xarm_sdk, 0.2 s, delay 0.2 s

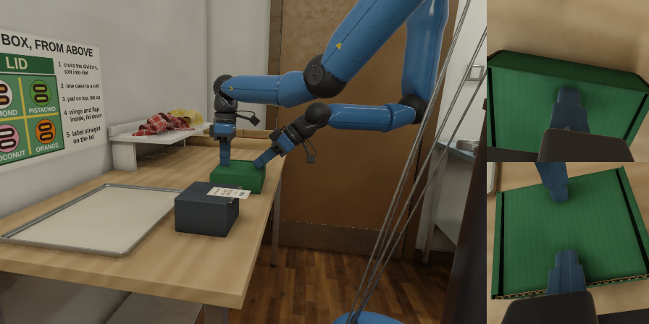R 484 -18 868, 72 16 -68, 21 -98 0, 0. L 585 4 866, 1 0 -100, 21 -98 0, 0. Base. Camera 209 850 1100, 34 -91 -24, -93 -35 3
right.set_servo_cartesian([483.7, -17.5, 868.0, -179.9, -47.3, 12.2])
right.set_gripper_position(0)
left.set_servo_cartesian([585.1, 3.7, 865.6, -179.9, -0.4, 11.9])
left.set_gripper_position(0)
base.move(0.0, 0.0, 0.0)

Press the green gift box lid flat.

right.set_servo_cartesian([482.3, -18.9, 882.6, -180.1, -46.1, 12.3])
right.set_gripper_position(37)
left.set_servo_cartesian([584.2, 6.7, 884.1, -179.7, -1.5, 13.3])
left.set_gripper_position(127)
base.move(0.1, 0.0, 0.0)
